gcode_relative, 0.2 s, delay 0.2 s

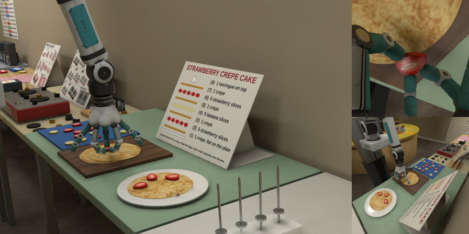R 467 -88 50, 0 1 -100, -53 -85 0, 29, tips 0 -25 133, 105 -34 136, 13 17 132, -13 17 133, -105 -34 136. Base. Camera -314 -1355 544, 62 74 -26, 75 -65 -6

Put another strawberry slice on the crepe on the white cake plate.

G91 G1 X-7.5 Y-47.9 Z-0.4 A0.1 B0.1 C-0.8 S25.7
